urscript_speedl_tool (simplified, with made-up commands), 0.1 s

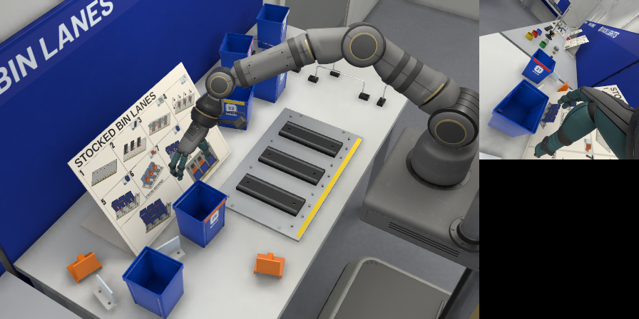R -118 976 874, 0 100 0, -74 0 -67, 76, tips 13 -5 105, 18 84 105, 4 83 105. Base. Camera 1159, -1 74 68, 100 1 0

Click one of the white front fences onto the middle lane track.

speedl(in_tool([0.000, 0.000, 0.000, 0.00, 0.00, 0.00]), a=5)
rq_move(14)
set_thumb([0.000, 0.000, 0.000])
set_index([0.000, 0.000, 0.000])
set_middle([0.000, 0.000, 0.000])
set_base([0.011, 0.104, 0.00])
